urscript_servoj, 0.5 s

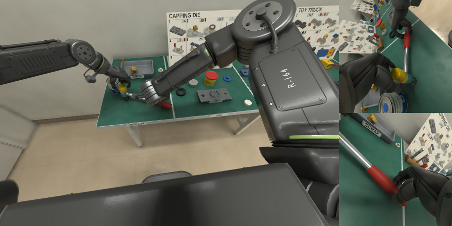R joints 109 8 -125 109 64 -74 128, 485 -11 29, 1 0 -100, 94 -35 1, 22, tips 12 21 104, 19 56 105, 5 55 105, -9 36 47, -18 35 42. L joints 107 45 -114 95 112 -50 -37, 547 161 95, 9 17 -98, -26 95 14, 28, tips 13 -11 104, 13 -67 105, 6 -37 62, -8 -33 55, -18 -32 50. Torso joints 574. Base. Camera 123 -8 481, 54 -7 -84, -13 -99 0
servoj([1.9081, 0.1476, -2.1739, 1.9107, 1.1216, -1.2960, 2.2402]) # right
rq_move(187) # right
set_thumb([0.012, 0.021, 0.104]) # right
set_index([0.019, 0.056, 0.105]) # right
set_middle([0.005, 0.055, 0.105]) # right
set_ring([-0.009, 0.036, 0.047]) # right
set_little([-0.018, 0.035, 0.042]) # right
servoj([1.8747, 0.7935, -1.9928, 1.6600, 1.9539, -0.8673, -0.6429]) # left
rq_move(167) # left
set_thumb([0.013, -0.011, 0.104]) # left
set_index([0.013, -0.067, 0.105]) # left
set_middle([0.006, -0.037, 0.062]) # left
set_ring([-0.008, -0.033, 0.055]) # left
set_little([-0.018, -0.032, 0.050]) # left
set_torso([0.574])
set_base([0.000, 0.000, 0.0000])

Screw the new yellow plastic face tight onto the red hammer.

servoj([1.9063, 0.1469, -2.1751, 1.9089, 1.1224, -1.2944, 2.2378]) # right
rq_move(233) # right
set_thumb([0.013, 0.039, 0.099]) # right
set_index([0.018, 0.046, 0.102]) # right
set_middle([0.004, 0.048, 0.102]) # right
servoj([1.9912, 0.7795, -2.1310, 1.9978, 1.0152, -0.9312, 1.0632]) # left
rq_move(168) # left
set_index([0.013, -0.066, 0.105]) # left
set_ring([-0.008, -0.033, 0.054]) # left
set_little([-0.017, -0.033, 0.049]) # left
set_torso([0.572])
set_base([0.000, 0.000, 0.0001])
